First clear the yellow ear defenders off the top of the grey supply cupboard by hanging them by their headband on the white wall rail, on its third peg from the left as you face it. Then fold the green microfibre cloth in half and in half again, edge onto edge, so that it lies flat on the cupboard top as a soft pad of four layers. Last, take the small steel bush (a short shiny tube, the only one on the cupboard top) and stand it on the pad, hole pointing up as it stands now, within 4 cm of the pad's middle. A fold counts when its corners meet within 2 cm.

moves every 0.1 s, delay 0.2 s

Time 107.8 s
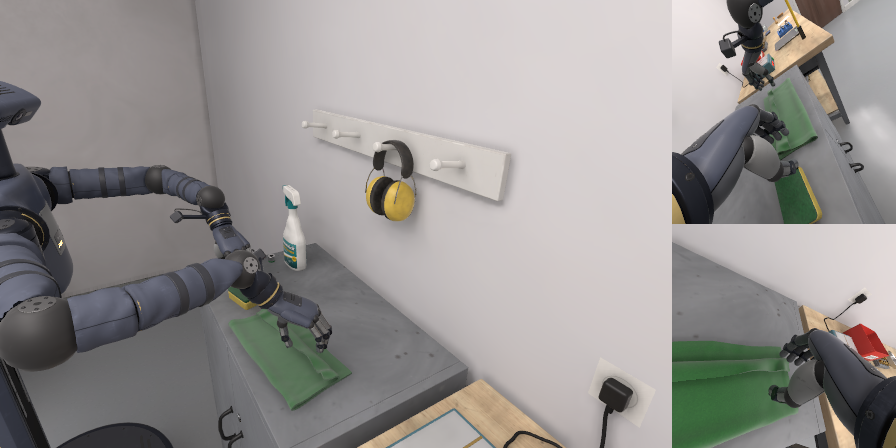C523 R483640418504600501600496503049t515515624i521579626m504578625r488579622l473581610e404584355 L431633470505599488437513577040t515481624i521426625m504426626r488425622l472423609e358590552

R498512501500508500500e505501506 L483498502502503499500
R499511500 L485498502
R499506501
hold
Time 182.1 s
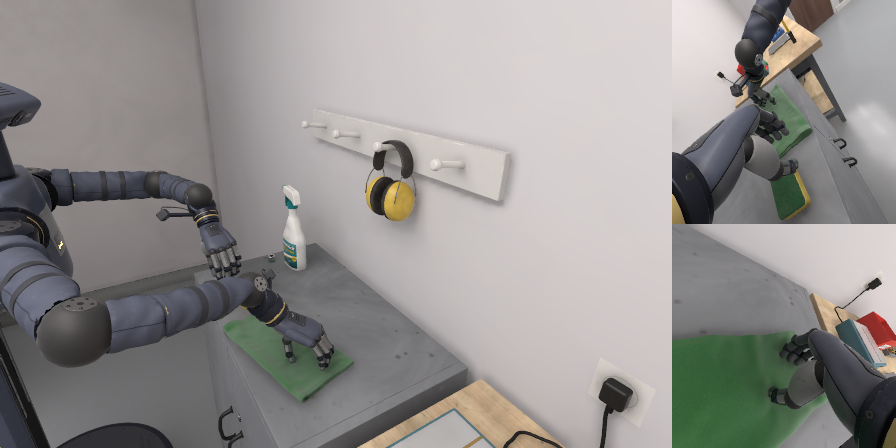C523 R486657424504600500600496502050t515513624i521578625m504578625r488579622l473580609e410589362 L423631471508599490441513580040t515480625i521426625m504426625r487425621l472423609e355596556

R520502518500481499500t501503500
R518502519500480500500t501503500m501501500
R516503520500480500500t501503500
R514503522500481499500t501503500
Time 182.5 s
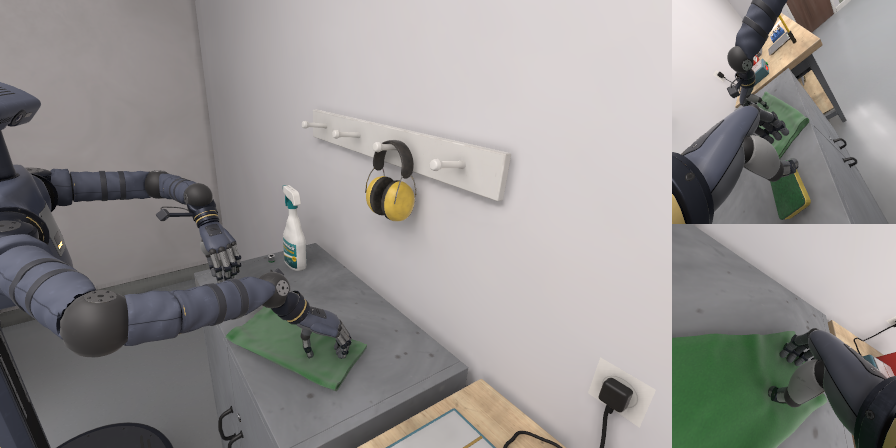C523 R494656431503600501596497529049t515514625i521578625m504578626r488579622l473580609e414590368 L423631471508599490441513580040t515480625i521426625m504426625r487425621l472423609e355596556

R511502523500481499500
R508503524501481499500m500501500
R505503524501481500500
R503503525500481500500m499501500
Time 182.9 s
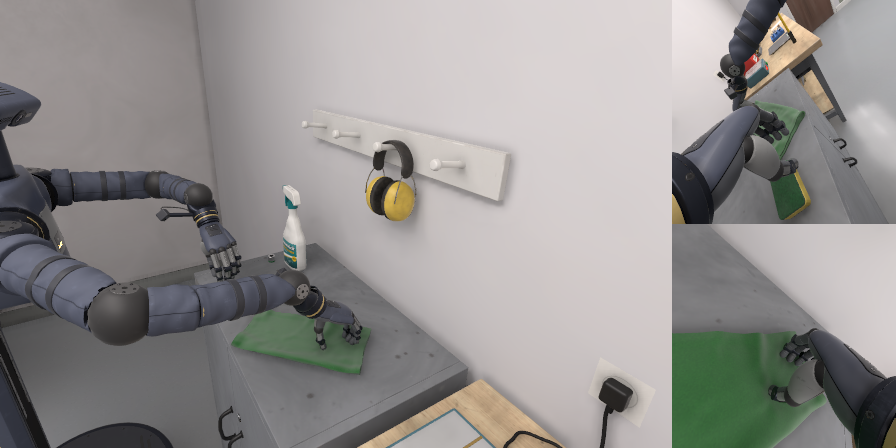C523 R500656440503600501584497555048t515516625i521579625m505578625r488579622l473580609e419592376 L423631471508599490441513580040t515480625i521426625m504426625r487425621l472423609e355596556

R501503527500481500500
R498503528500480500500
R495503528500480500500t500501499i500499500
R493503527500481500500
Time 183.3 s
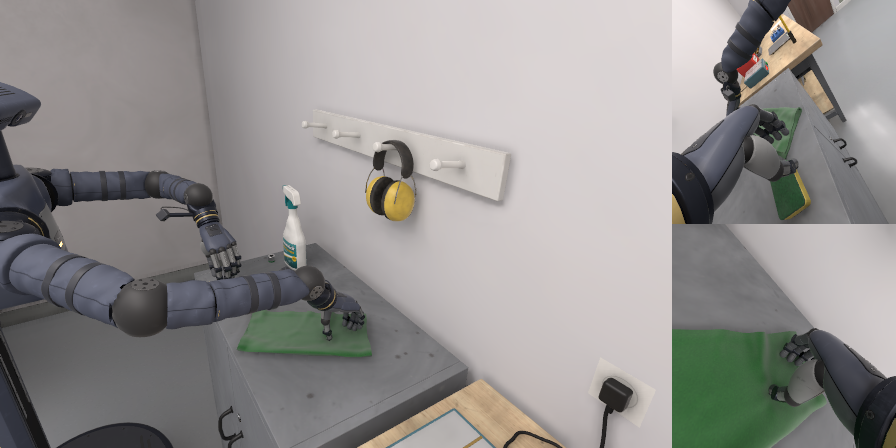C523 R502656450502600502566497575048t515516625i521579625m504579625r488579622l473580609e422595385 L423631471508599490441513580040t515480625i521426625m504426625r487425621l472423609e355596556

R491503527500481500500m500500501
R489503528501481500500t501500500
R487503527501481500500
R486503524500482500500
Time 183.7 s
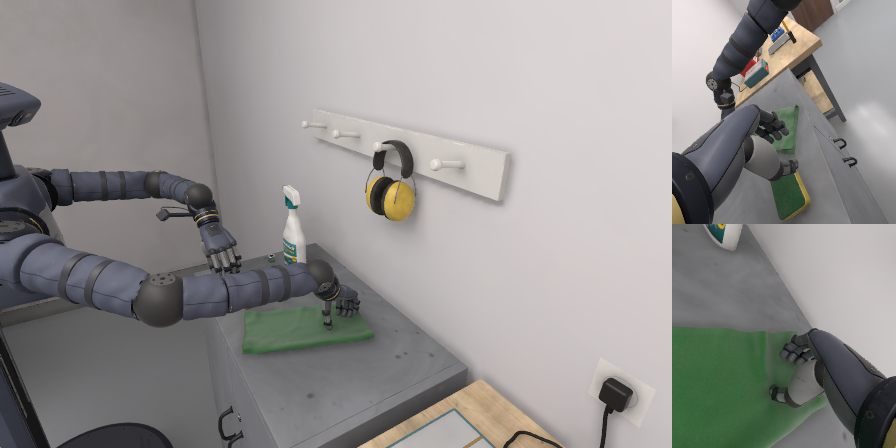C523 R499656461502600503542497591047t515516624i521578625m504579625r488579622l473580609e424598396 L423631471507599490441513580040t515480625i521426625m504426625r487425621l472423609e355596556

R488503520500485500500t501500501m500501500
R490503515500489500500
R494503509500494500500i500501501
hold
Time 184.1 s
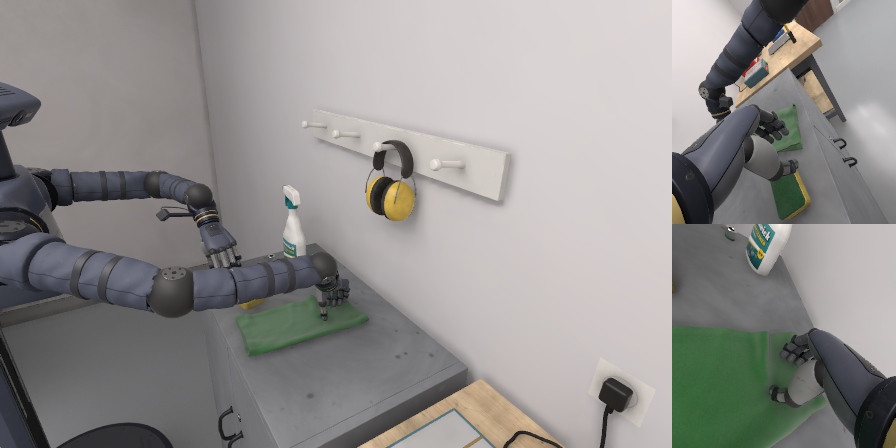C523 R494657471501600503519496598047t515515624i521578625m504578626r488579622l473580609e425600404 L423631471507599490441513580040t515480625i521426625m504426625r487425621l472423609e355596556

hold
Rt502501500i500501500
R499502501500499501500t501505500i500497499m500497500r500496500l500497500 L501501500
R499492501501497501500i500495499m500499500r500493500l500493500 L504503499
R498479499501494501500t501508499i500493499m500498499r500493500l500493500 L507505499
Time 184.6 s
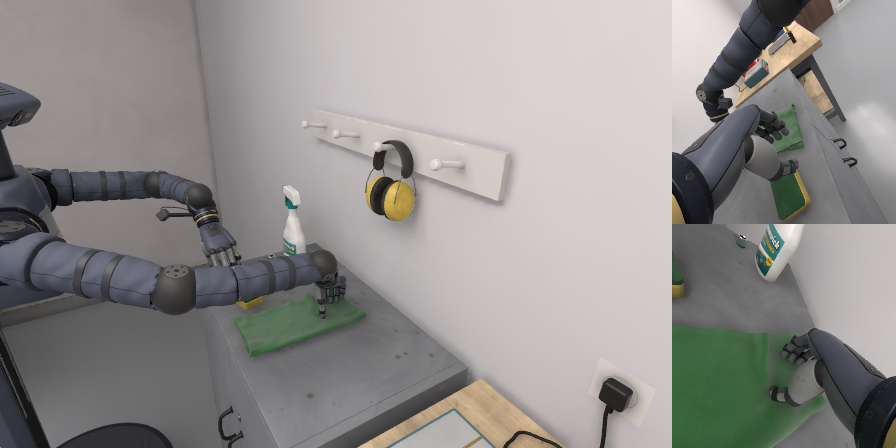C523 R493656473502600503514497599048t514515625i521578626m504578625r488579622l473580609e425600406 L423631471507599490441513580040t515480625i521426625m504426625r487425621l472423609e355596556

R491469490502491500500t501512498i500492499m500496499r500495500l500494500 L510507498501501500500
R482468479502490500500t500499500i500501500m500498500r500502500l500503500 L512509497
R473477469502489500500l500504500e493493455 L513510495
R479490477502492501500e493496468 L509506495
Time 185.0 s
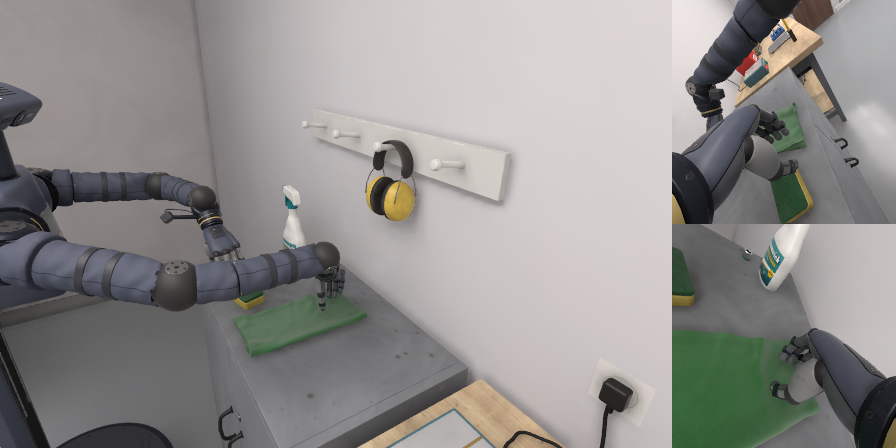C523 R491649472500600504506496600035t516524624i521571625m504575625r488571622l473573609e426597404 L426633471507599490442512580040t515480625i521426625m504426625r487425621l472423609e356597554

R491499490
hold
hold
hold
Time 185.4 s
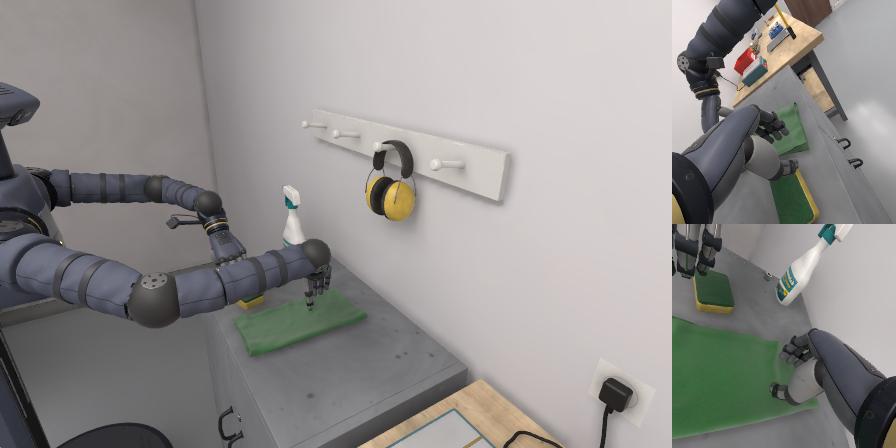C523 R483643462500600507495493600040t515519624i521574625m504574625r488574622l472577609e424595391 L429636469507599491442512581040t515480625i521426625m504426625r487425621l472423609e358598550

hold
R490499488501497500500 L503502496
R480498478501493500500 L507505495
R471497468501491500500 L509508492500501500500
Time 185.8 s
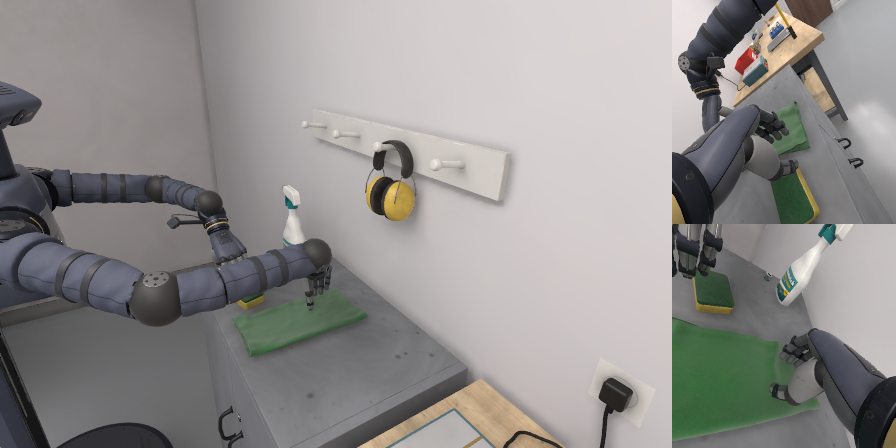C523 R483643463499600507495493600040t515519624i521574625m504574625r487574622l472577609e424596392 L429636469507599490442512580040t515480625i521426625m504426625r487425621l472423609e358598551

R467496463502489501500 L510509489
R464496459502488501500 L510509488500501500500e507499486
R463496460502488501500 L510509489500501500500e508494486
R464499465502489501500 L509509490e507495487
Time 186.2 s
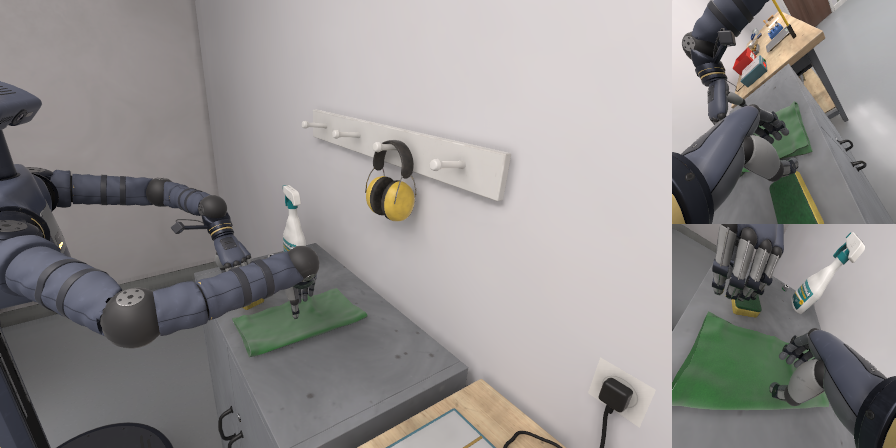C523 R473642451498600509483491598040t515519624i521574625m504574625r488574622l472577609e418596377 L433639466507599490443512581040t515480625i521426625m504426625r487425621l472423609e360599546

R466502472501490501500 L507508490
R472506483501492501500 L505506491500501500500
R478508493501494501500 L504505494
R488506499
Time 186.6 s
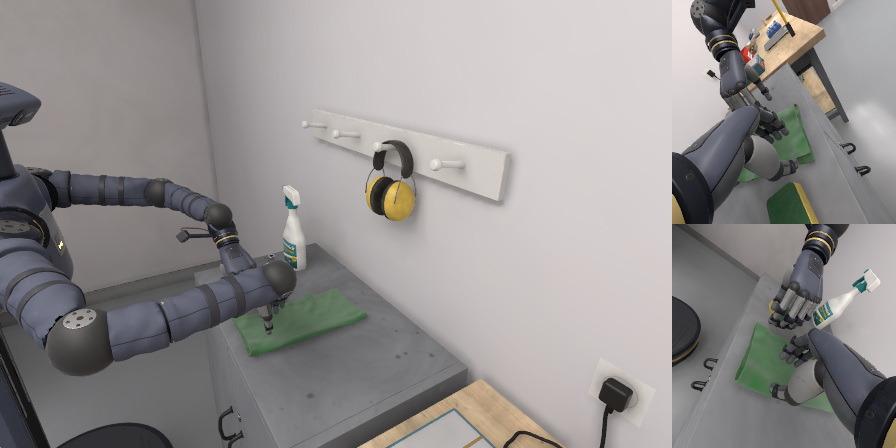C523 R458642436497599511468489594040t515519624i521574625m504574625r488574622l472577609e409594361 L437643461507599490443512582040t515480625i521426625m504426625r487425621l472423609e363598540

R496502501 L501501500
hold
hold
hold
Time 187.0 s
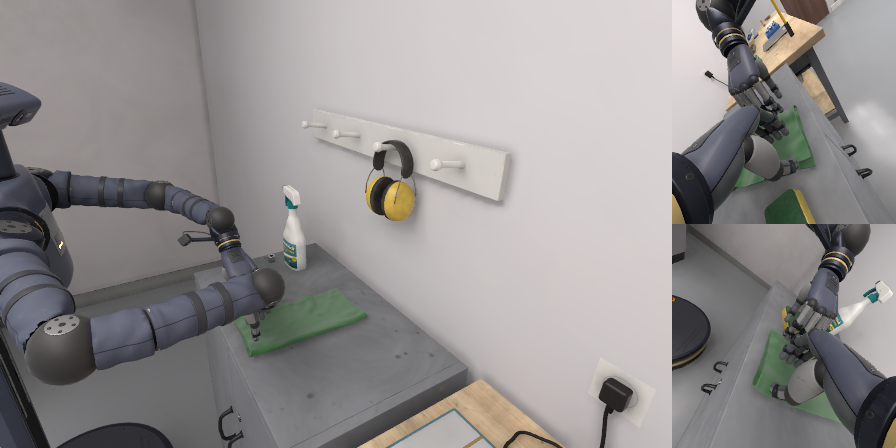C523 R452644434496599511463488592040t515519624i521574625m504574625r488574622l472577609e406594358 L438644460506599490444512582040t515480625i521426625m504426625r487425621l472423609e364599538

hold
L500499500
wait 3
R500506500 L500506500
R500513500e501500501 L499513500499500499500
R500519499 L499519501
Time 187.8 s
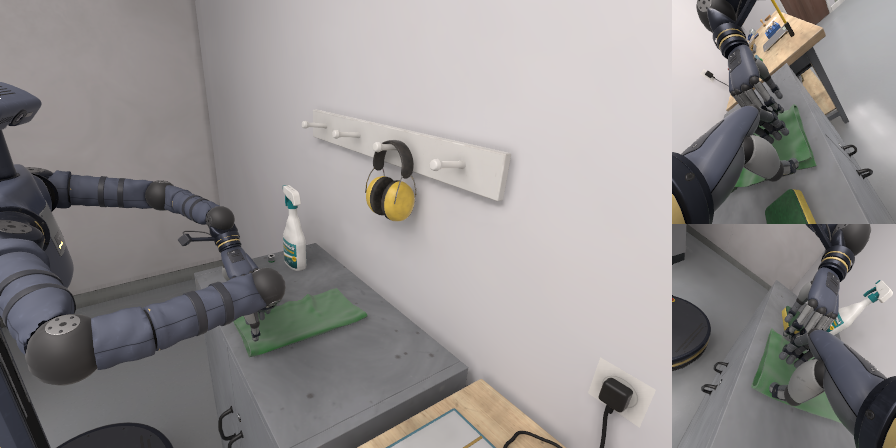C523 R452644434495599511463488592040t515519624i521574625m504574625r488574622l472577609e406594358 L438644460507599490444512582040t515480625i521426625m504426625r487425621l472423609e364599538

R501520499 L499521502
R500520499 L500520501
R500516499 L500517500
R500512500 L499512500500501500500
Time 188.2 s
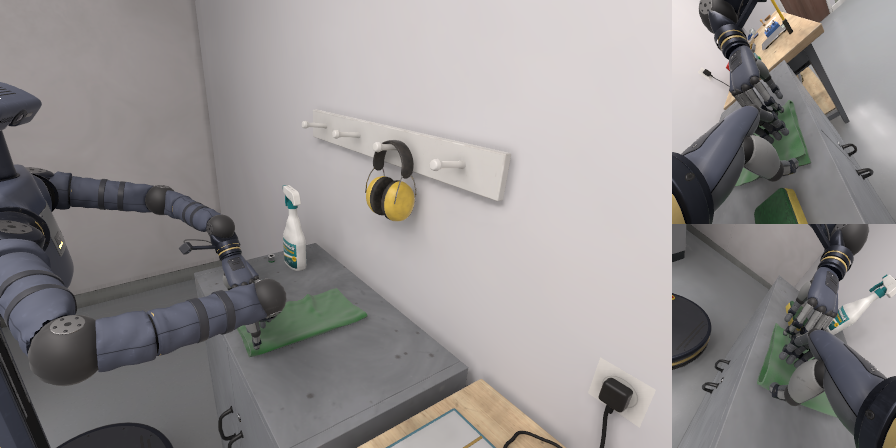C523 R452651434495599511463488592040t515519624i521574625m504574625r488574622l472577609e407595359 L438651460507599489444513582040t515480625i521426625m504426625r487425621l472423609e363603538

R500508500 L499508500
R500505500 L500505500
L500503500
R499503500
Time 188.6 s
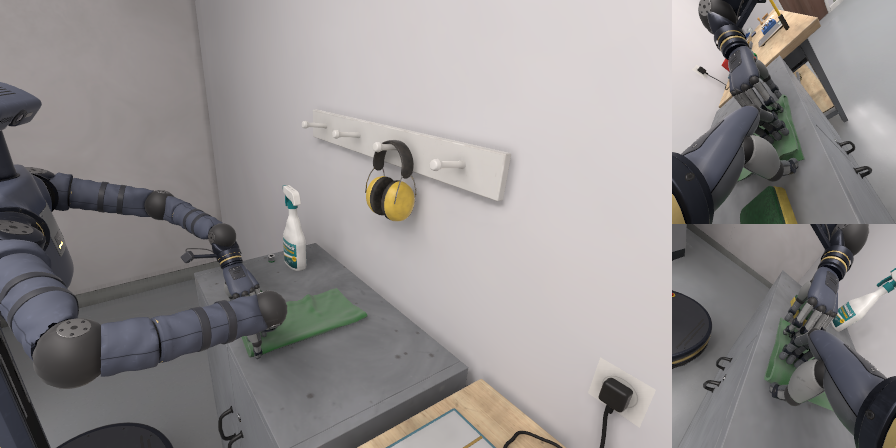C523 R452657434495599511463488592040t515519624i521574625m504574625r488574622l472577609e407597360 L438657460507599489445513582040t515480625i521426625m504426625r487425621l472423609e362607537

hold
R500503500 Lt500501500
hold
R500503501t500504500i500497500m500496500r500496500l500497500 Lt500496500i500504500m500504500r500504500l500504500
R500503501500499500500t500505500i500496500m500495500r500495500l500496500 L501503499i500505500m500505500r500505500
R499503502i500496500m500495500r500495500l500496500 Lt500495500i500505500m500505500r500505500l500505500
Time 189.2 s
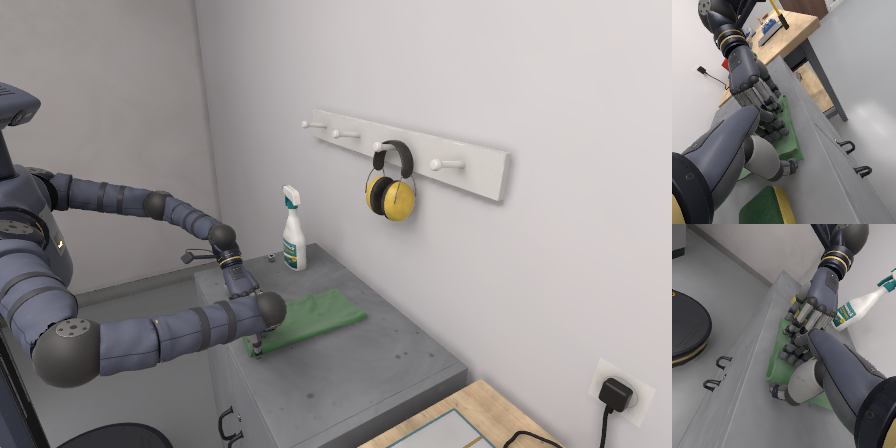C523 R452657434496599511463488592040t515519624i521574625m504574625r488574622l472577609e407597360 L438657460507599489445513582039t515480624i521426625m504426625r487425621l472423609e362607536

R499503503t500505500i500496500m500495500r500495500l500495500 L502503498t500495500i500505500m500505500r500505500l500505500
Rt500504500i500496500m500495500r500495500l500495500 L502503498i500505500m500506500r500505500l500505500
R500504502t500504500i500496500m500495500r500495500l500495500 L502503498t500495500i500506500m500506500r500505500l500505500
R499504502t500505500i500495500m500494500r500495500l500495500 L502503499t500495500i500506500m500506500r500505500l500505500
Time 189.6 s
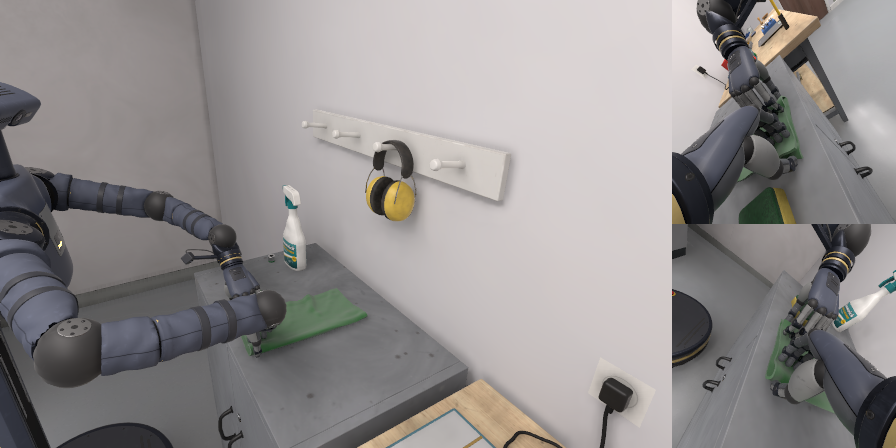C523 R452657435496599511462488592031t515523624i521570625m504569625r488568622l472571609e407597360 L438657459507599489445513582030t515476624i521431626m504432626r487432621l472430609e362607536

R499503502t500505500i500495500m500494500r500495500l500495500 L502503499t500495500i500506500m500506500r500505500l500505500
R500503502t500506500i500495500m500494499r500495500l500494500 L502503499t500495500i500507499m500507499r500505500l500506500
R500504502t500506500i500494500m500493499r500494500l500494500 L502504499t500495500i500507499m500507499r500505500l500506500
R500504502t500505500i500494500m500493499r500494500l500494500 Lt500495500i500507499m500507499r500505500l501506500
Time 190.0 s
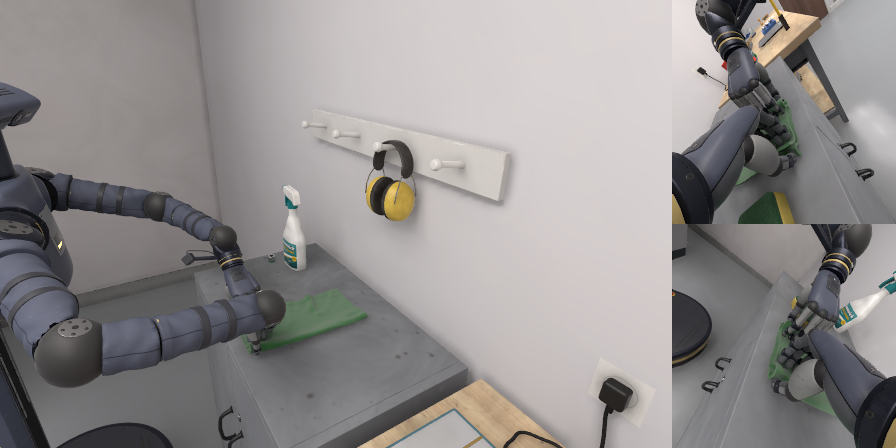C523 R451657435496599511462488592023t515527625i521566626m504564626r488561622l472564609e407597360 L439657458507599489445513582019t515471625i521437626m504437626r487439622l472436609e363607535

R500504502t500506500i500494500r500494500l500494500 L501504500t500495500i500506500m500506500r500505500l501506500
R500504501t500506499i500493499m500494499r500494499l500494500 L501504500t500495500i500506500m500501499r500505500l500506500
R500504501t500507499i500493499m500494499r500494499l501494500 L502504500t500494500i500507500r500505500l500506500
Rt500507499i500493499m500494499r500494500l501494500 L502505500t500493499i500508499r500505500l500506500
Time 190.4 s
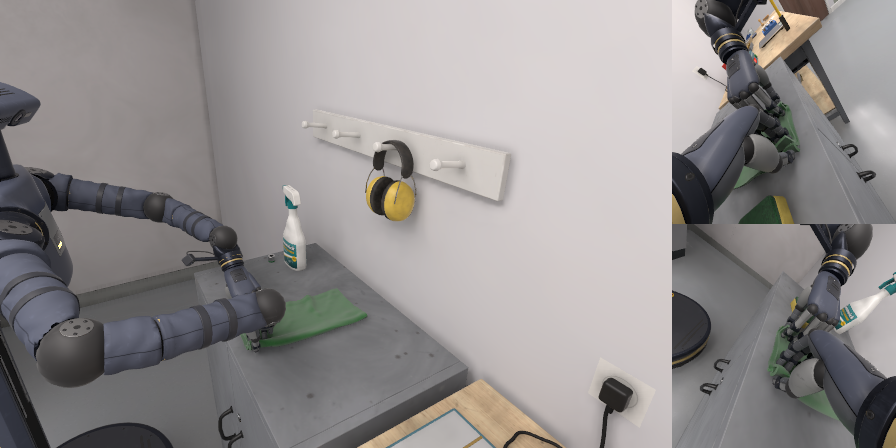C523 R451657437496599512462487592012t515532625i521560626m504559626r487555622l472557610e408597360 L439657457508599489445514582009t515466625i521442626m504442626r487445622l473444609e363607534

R501505500t501503500i500499500m500494500r500495500l500495500 Lt500492499i500503499r500506500
Rt501504499i500497499m501499499r500499500l500499500 L501505500t501494499i499505498r500503500l500501500
Rt501510497i500495498m501497498r500499499 Lt501491497i499508497m500502499
Rt502515496i500492498m501496498 Lt502487496i499512497
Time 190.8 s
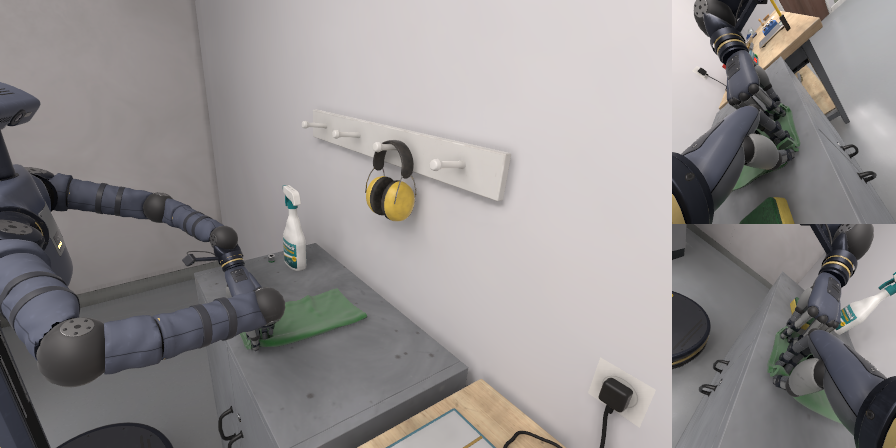C523 R451657438496599512462487592009t514532626i521557626m503555626r487549622l472550610e408597361 L440657457508599489445514582006t514464626i522444627m504441625r487450622l472450610e363607533

Rt502516495i499491497 Lt502485495i499513496m501503499
Ri499491497
hold
R501505498
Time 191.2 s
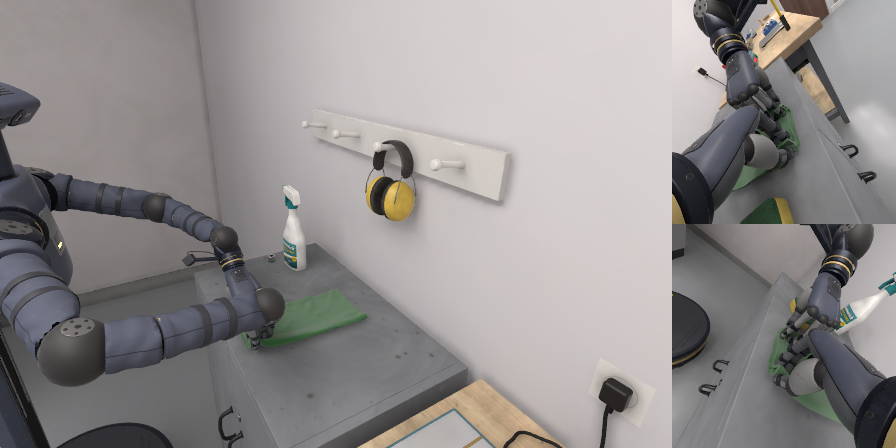C523 R451657438496599512462487592006t515534625i521556626m504556626r487549622l472551610e408597361 L440657457508599489445514582004t514463625i521445627m504443624r487451622l472450610e363607533

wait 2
R498497497 L497497499
R496488496 L494488498
R492477495 L491476496
R488468494 L487467494
R484464492499501500500 L482464493501500501500
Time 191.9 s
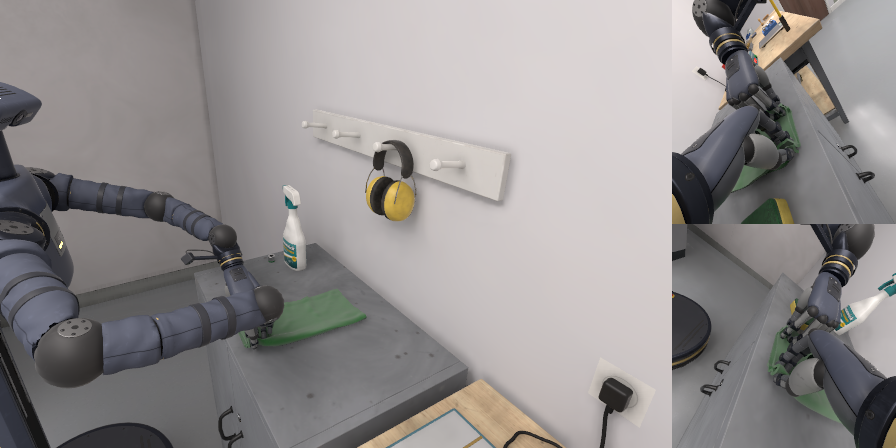C523 R450655437495599511462488592006t515535625i521556626m504556626r487549622l472551610e407596359 L439655457507599489445513582004t514463625i521445627m505443624r487451622l472450610e363606534

R482465491 L479465491e501475510
R480466490 L477466489
R478469489 L476469489
R476471488 L474472488e499478508
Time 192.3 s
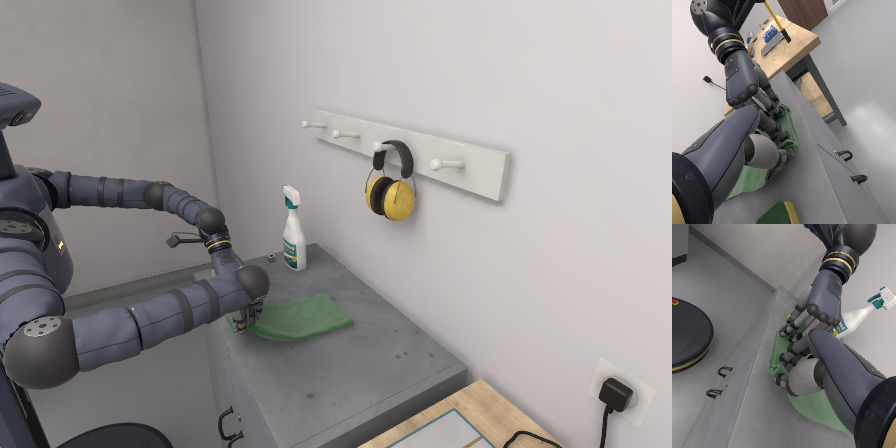C523 R444641434496599511463489592006t515535625i521556626m504556626r487549621l472551610e402591353 L432641453507599490445512582004t514463625i521445627m505443624r487451622l472450610e364597538

R476474488 L473474488e500469506
R478479489 L476479490e500473504
R483484491 L482485493501500501500
R492492495 L490492496
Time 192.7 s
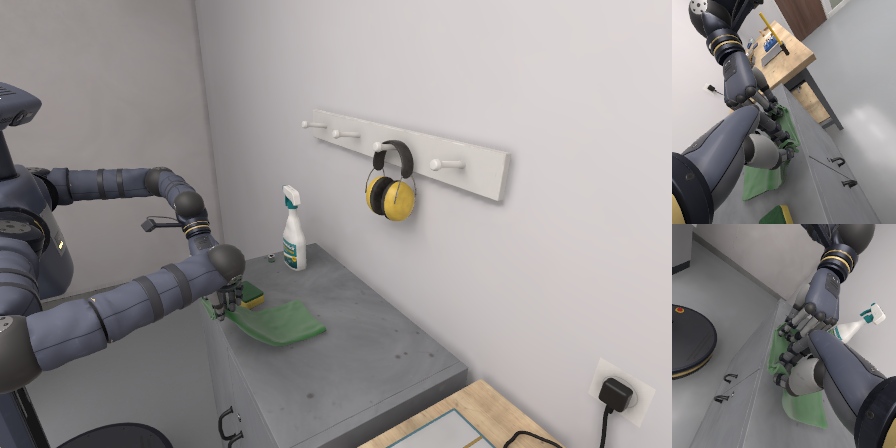C523 R434628429496599511463489592006t515535625i521556626m504556626r487549621l472551610e394586346 L421628448507599490445512582004t514463625i521445627m505443624r487451622l472450610e364587541

R498498499
hold
hold
hold
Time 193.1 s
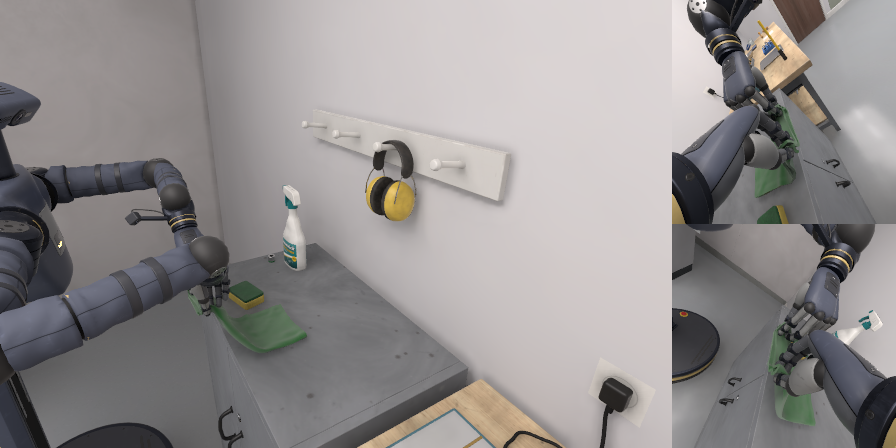C523 R429624426496599511463488592006t515535625i521556626m504556626r487549621l472551610e390583343 L416624446506599491444511582004t514463625i522445627m505443624r487451622l472450610e363582542

R508504503499500501500 L507504504499500500500
R517508507498499503500 L515507507498499501500
R525511511497499504500 L523511511498498502500
R529512513497499504500 L527512513498498502500
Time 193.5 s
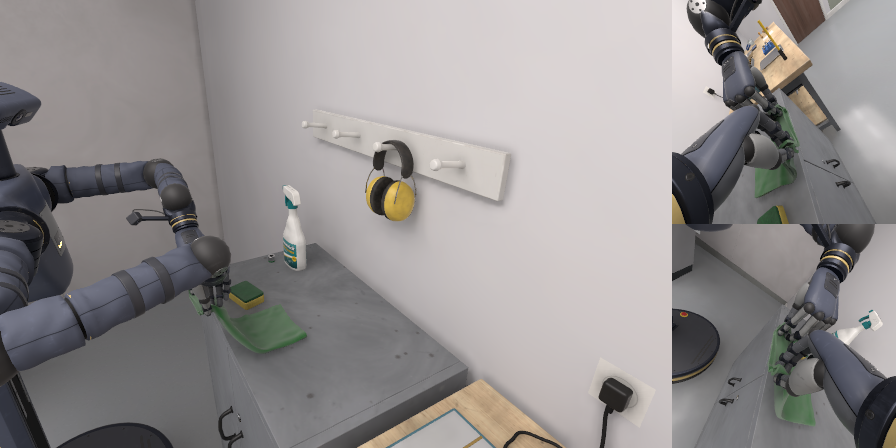C523 R431625427495599510463488592006t515535625i521556626m504556626r487549621l472551610e392584344 L417625446506599490445512582004t514463625i522445627m505443624r487451622l472450610e363583542

R530512513497498504500 L528513514498498501500
R529511512497498504500e527511529 L527512513497498501500
R528511512497498504500e525509530 L527512513497498502500
R529512513497498504500e524508532 L527513513497498501500
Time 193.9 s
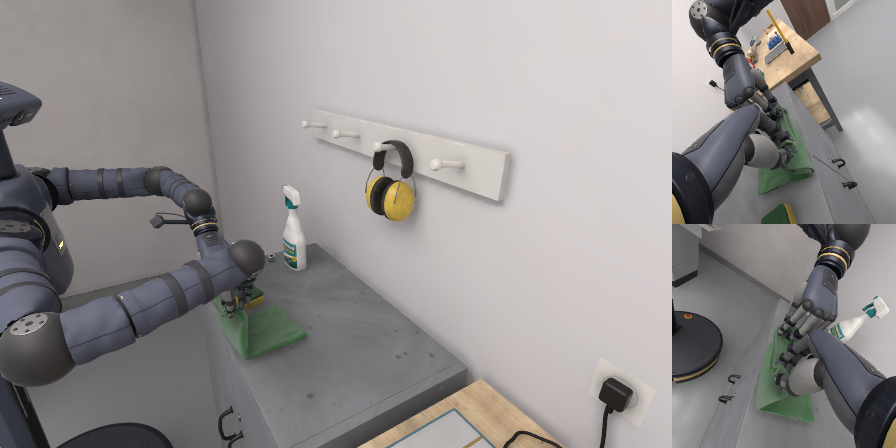C523 R442630432488599506462489592006t515535625i521556626m504556626r487549621l472551610e403590354 L428629451504599487442513580004t514462625i522445627m505443624r487451622l472450610e364589540

R528514512497498504500 L526516513498498501500
R527517511497499504500 L525518512498498502500e502512487
R524521510497499504500 L522520511498498502500e503505487
R522522510497498504500 L520523510498498501500e503508486
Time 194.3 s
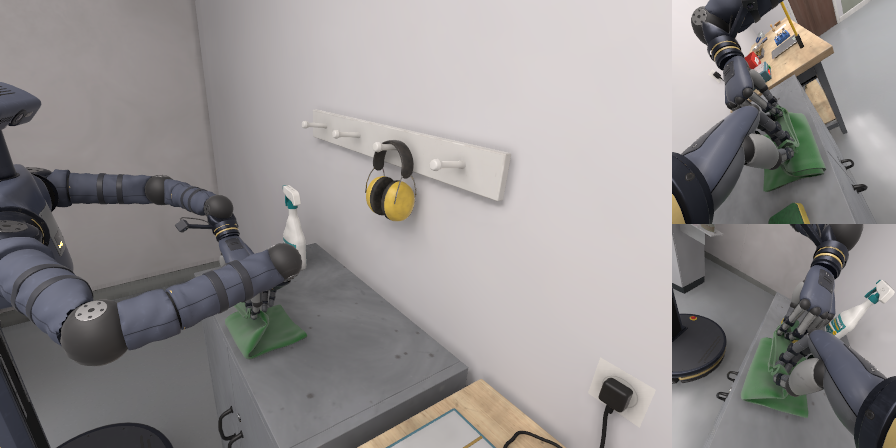C523 R454635437481598502460490591006t515535625i521556626m504556626r487549621l472551610e414594368 L439635456502599483439515578004t514462625i522445627m505443625r487451622l472450610e365595536

R520523509497498504500 L519524510498498501500e502512484
R519524508497499503500 L517525509498498501500e502512483
R515521506 L514521508
R511515504 L510516505
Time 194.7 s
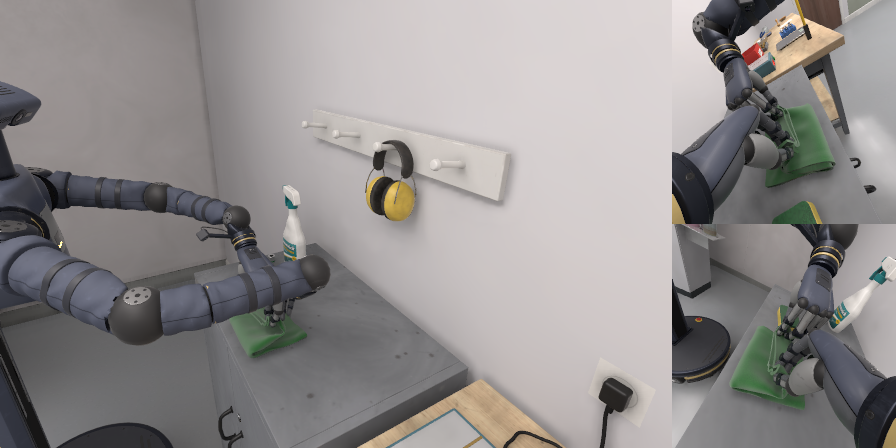C523 R463644441474596498458491590006t515535625i521557626m504556626r487549621l472551610e421597384 L448644460500598480437516576003t514462625i522444627m505443625r487451622l472450610e366599529

R505508501 L505508502
L501503502
hold
hold
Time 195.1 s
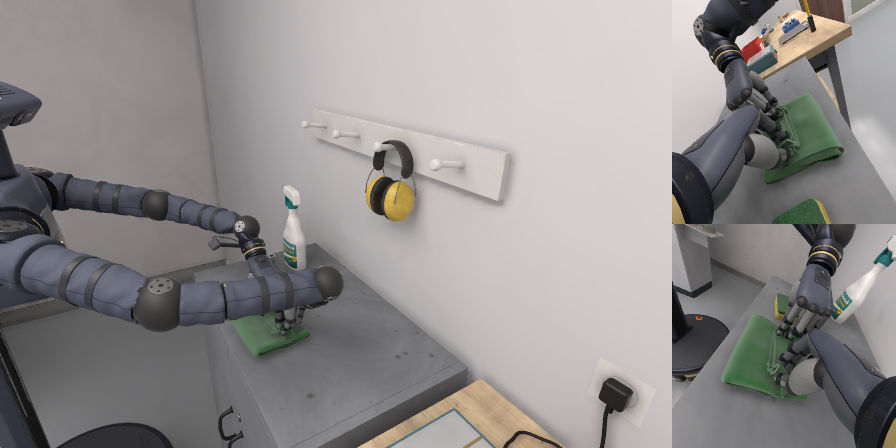C523 R468651443472596496458491590006t515536625i521557626m504556626r487549621l472551610e424600394 L452651462499598479436516575003t514462625i522444627m505443625r487451622l472450610e367602524

R495492496501500499500 L496493498
R489484492502500497500 L490484494501500500500
R482475488502500496500 L484475490502500500500
R477470486502500496500 L480471489503500500500
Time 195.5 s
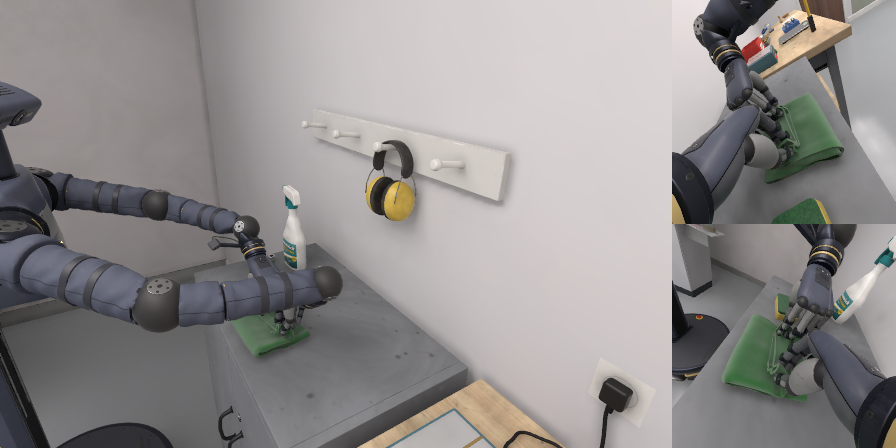C523 R467650443473596497458491590006t515536625i521557626m504556626r487549621l472551610e423600392 L452650462500598479436516575003t514462625i522444627m505443625r487451622l472450610e367601525

R474469485503500495500 L478470488503501500500
R474471484504500495500 L478471487503501500500
R473473483504500496500e478485461 L476474486503500500500e500474511
R471476481503500496500 L474478483503500500500
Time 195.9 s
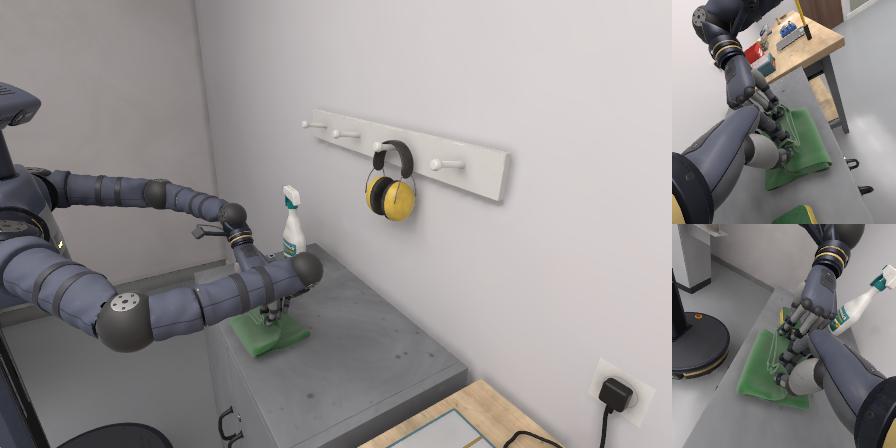C523 R459639438480598500457491590006t515536625i521557626m504556626r487549621l472551610e417596375 L444639457500598482436514576003t514462625i522444627m505443625r487451622l472450610e366594532

R468485480502500496500 L471487482
R467494480502500498500 L470496482501501501500
R472501483501500499500 L474503485
R479505487 L481506489
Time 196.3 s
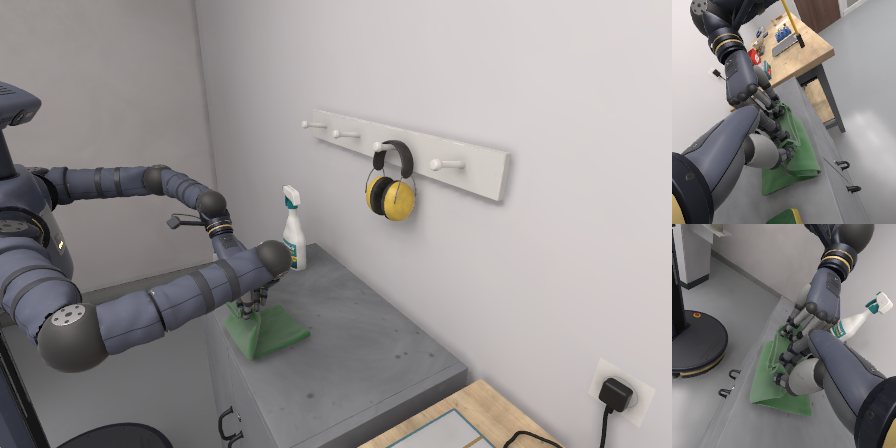C523 R447630430487599504456490589006t515536625i521557626m504556626r487549621l472551610e408591359 L434630450500599486436511576003t514462625i522444627m505443625r487451622l472450610e366585535

R488504493 L490505494e500496501
R495501497
hold
hold
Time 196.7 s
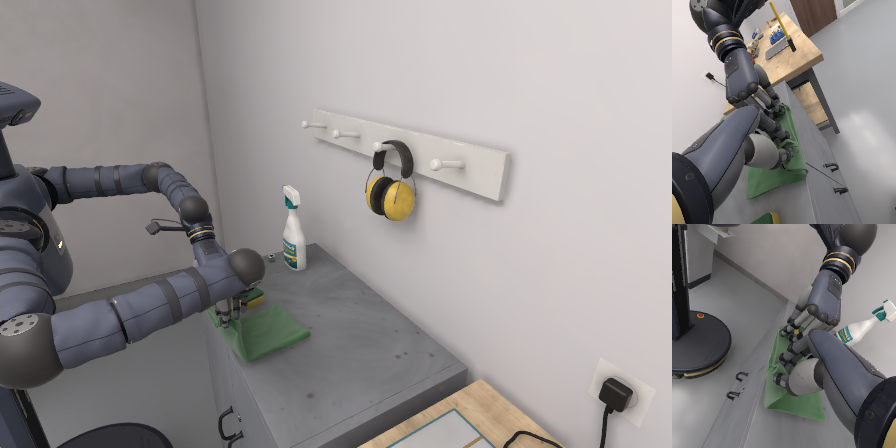C523 R439631425488599505456490589006t515536625i521557626m504556626r487549621l472551610e400588351 L425631445500599486437511577003t514462625i522444627m505443625r487451622l472450610e365583536

hold
R508500505500500501500 L508500506
R517500510 L516501511500499501500
R524502515498499502500 L524503515498499502500
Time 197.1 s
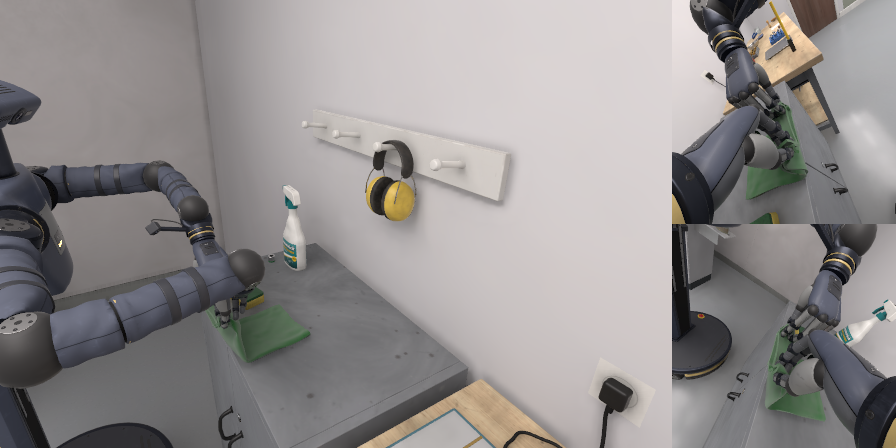C523 R439631425487599505456490589006t515536625i521557626m504556626r487549621l472551610e400588351 L425631445500599486437511577003t514462625i522444627m505443625r487451622l472450610e366583536

R527504517497499504500 L527505517496499503500
R527508517496499505500 L526510518495498503500
R525513516496499504500 L523515516495498503500
R521519514497498504500 L519521514495498503500
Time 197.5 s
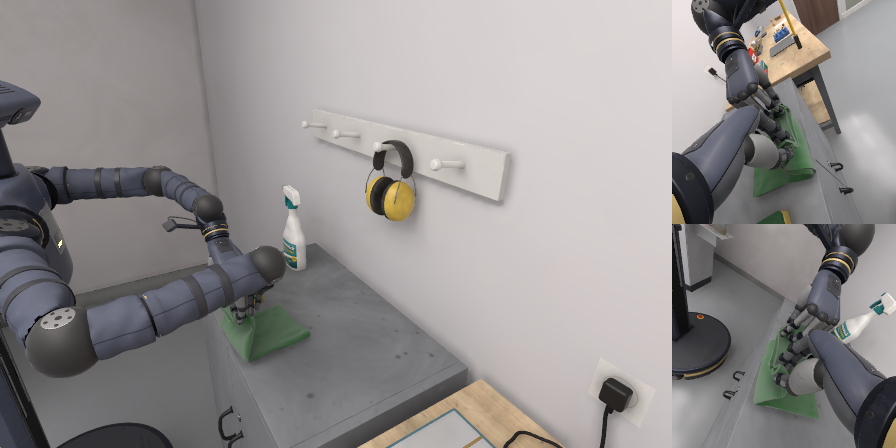C523 R447632430483599503456489589006t515536624i521557626m504556626r487549621l472551610e408592360 L434632450497599483436511576003t514462625i522444627m505443625r487451622l472450610e366587535

R517524511497498504500 L516524512495498503500
R514527509497499504500 L512527510495498503500
R511528507497499503500 L510528508496498503500
R508524505498499502500 L507525506
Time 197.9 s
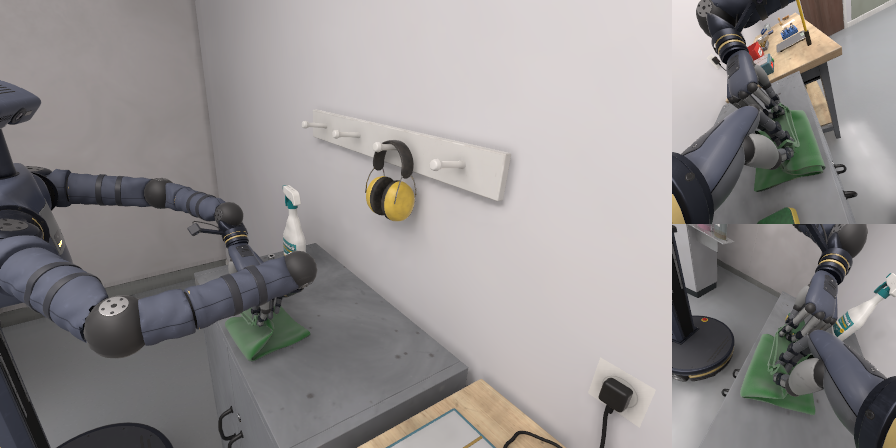C523 R456640436476597498454490589006t515536624i521557626m504556626r487549621l472551610e417596375 L442640455493597476433513573003t514462625i522444627m505443625r487451622l472450610e366596532

R505518502 L504519504499500500500
R502510501 L502510502e500504498
R500503500e501497499 L501504502
hold
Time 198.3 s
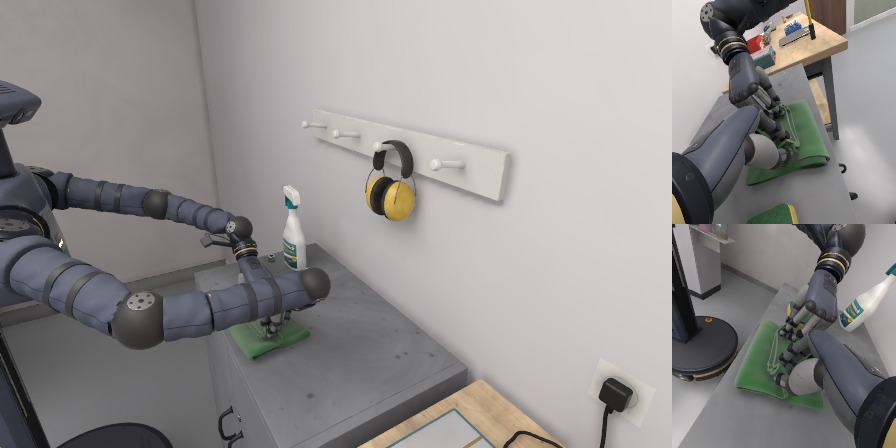C523 R460650438472596496454491588006t516536624i521557626m504556626r487549621l472551610e420601383 L445650458491596472431514571003t514462625i522444627m505442625r487451622l472450610e365603528

hold
hold
R501500499 Li499512496
R501500498t500506498i500497499m500501499r500506501l499506501 L499501502501500500500t502494497i499505498m499498500r500494500l499494501
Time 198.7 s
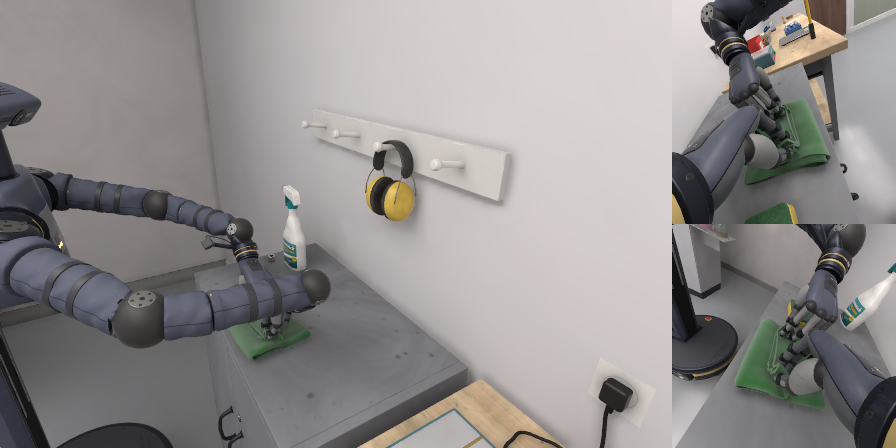C523 R460651439473596495454491588006t516536625i521557626m504556626r487549621l472551610e420600383 L445651458491596472432515571003t514462625i522444627m505442625r487451622l472450610e365603528

R501500498500500499500t500493500i500509500m499511500r500513501l498514501 Lt501508499i499492499m499490500r499483501l498486501
R501500497t499485500i500517500m500516500r499523501l500522500 L499501503502500500500t501518500i499485499m500487500r500479501l500478500
R501500498501500499500t499483500i500515499m500516499r501517500l501516499 L498500503502500500500t501520500i500483498m500486500r501480500l501481499
R501500498501500499500m500512499r501509499 L498500502502501500500m500491501r501489499
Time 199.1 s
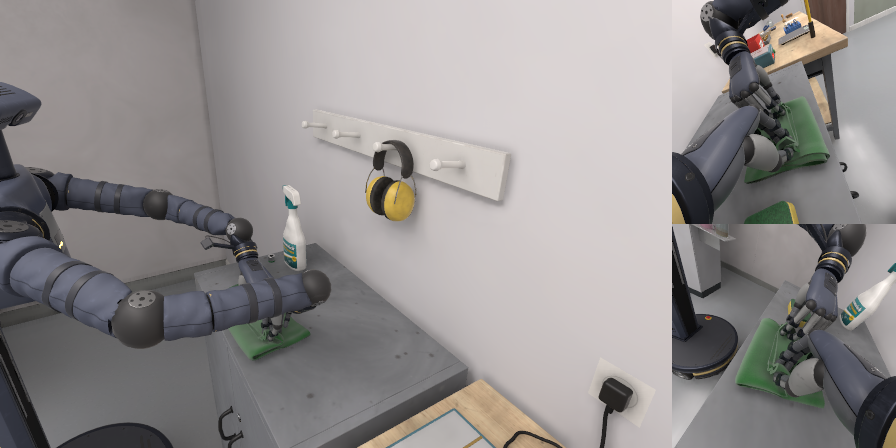C523 R461651438474596495454491588014t516533624i521562626m504562626r487557622l471560611e420600383 L445651458491596473431514571012t514465624i521440627m504436625r487440623l471440611e365603529

R501500498501500498500t500495500i500503499m500508499r501506499l501506499 L499500502502501500500t500505500i500495499m500496501l501494499
R501500498m500504500 L499500501502500500500
R501500498501500499500m500499500 L498500502502500500500
R501500498501500499500t500501500m500497501 L498500502502501500500t500499500
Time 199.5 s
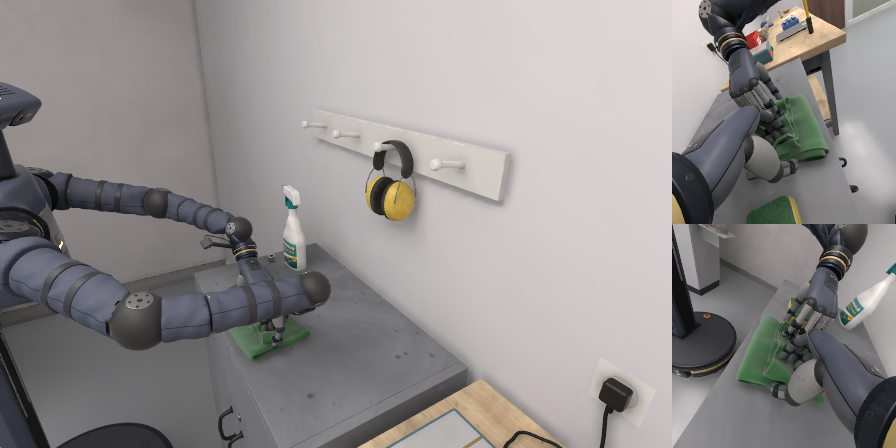C523 R461651437475597497454491588042t515519624i521575625m504577625r488573621l472575609e420600382 L444651459491597476432512572041t515482624i521425625m504426625r488426622l472424609e365602529

R501500498 L498500502502501500500
R501499498500500499500 L499500501502500500500
L499500501
Rm500499500
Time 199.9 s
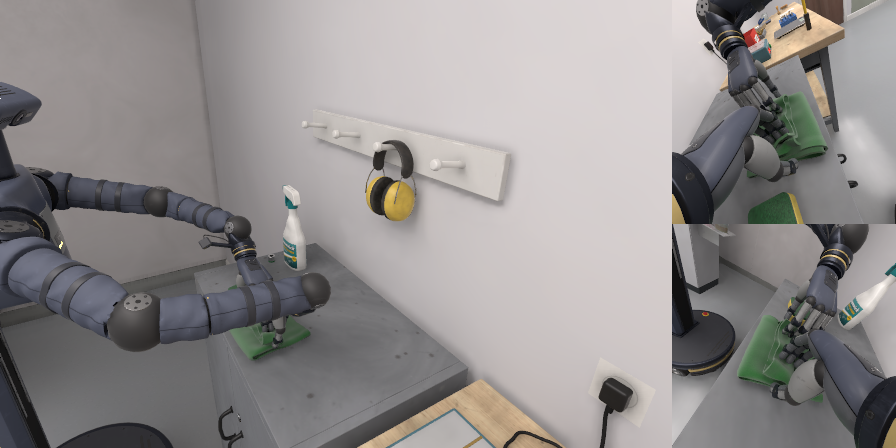C523 R462651436476597498453491588041t515519624i521575625m504575626r488575621l473577609e420600381 L443651460491597479433510573040t515481624i521426625m504425626r488426622l472423609e365601530

hold
Rm500498499
R500500501 L501500501
R503500503502500498500 L504500503502500498500m500500499
R507500505503500496500 L507500505503499496500
